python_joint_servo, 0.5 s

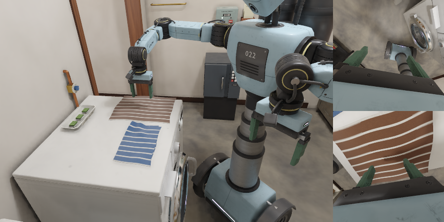R joints 96 70 -105 109 89 -81 -5, 406 -375 923, 1 0 -100, 68 -73 0, 80. L joints 93 65 -79 119 98 -102 55, 375 298 1040, 0 0 -100, 0 -100 0, 110. Torso joints 273. Camera 838 515 1448, -45 -71 -54, -82 56 -5
right.servo_j([1.678, 1.228, -1.827, 1.896, 1.551, -1.406, -0.082])
right.gripper.move(0.080)
left.servo_j([1.617, 1.132, -1.372, 2.069, 1.705, -1.772, 0.954])
left.gripper.move(0.110)
torso.move(0.273)

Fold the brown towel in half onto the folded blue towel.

right.servo_j([1.616, 1.197, -1.904, 1.884, 1.488, -1.285, -0.051])
left.servo_j([1.616, 1.134, -1.372, 2.070, 1.704, -1.771, 0.953])
